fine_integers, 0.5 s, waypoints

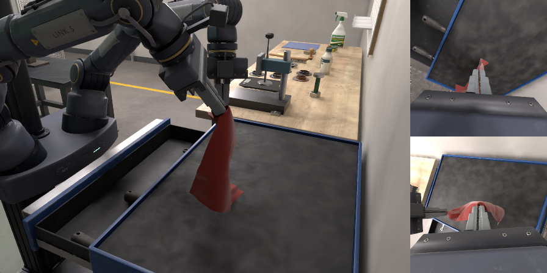R 700 -149 363, 39 44 -81, 38 -88 -29, 2. L 647 11 285, 12 -24 -96, 85 53 -2, 2. Camera 894 -634 572, -36 81 -46, 91 42 1
70002,-14874,36310,-26340,-4329,-6682,229,64691,1126,28506,14000,25490,-2215,234

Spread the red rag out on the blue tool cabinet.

71765,-11794,37993,-25777,-3668,-7801,558,67490,4754,32877,15281,22457,-1924,553
